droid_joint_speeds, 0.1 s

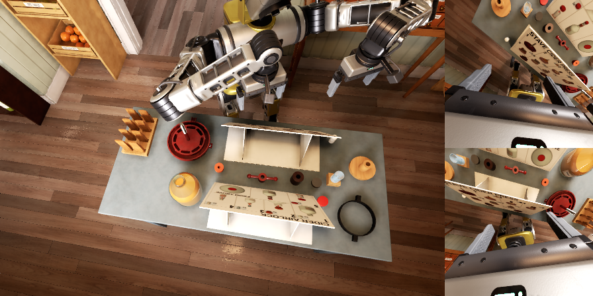R joints 113 32 -67 107 -58 115 -94, 322 -110 1265, 0 0 -100, 0 -100 0, 110. L joints 123 39 -85 100 121 -110 67, 371 156 1265, 0 0 -100, 0 -100 0, 110. Torso joints 477. Base. Camera 704 -310 1922, -38 6 -92, 31 95 -7

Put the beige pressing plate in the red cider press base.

[0.11, -0.01, -0.21, 0.03, -0.01, -0.18, -0.12, 0.00, 0.27, 0.27, -0.44, 0.24, -0.01, 0.34, -0.30, 0.00, 0.003, 0.021, 0.000, -0.03]
